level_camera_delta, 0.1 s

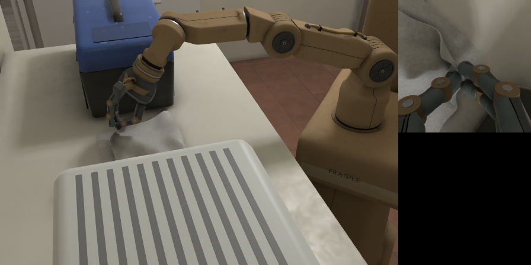R -183 521 743, -55 83 -10, -77 -46 44, 0, tips 0 -10 123, 10 1 124, -10 2 123. Camera 567, -1 60 80, 100 2 0

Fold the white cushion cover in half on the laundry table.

R500509496500500500500t500511495i500491496m500494497
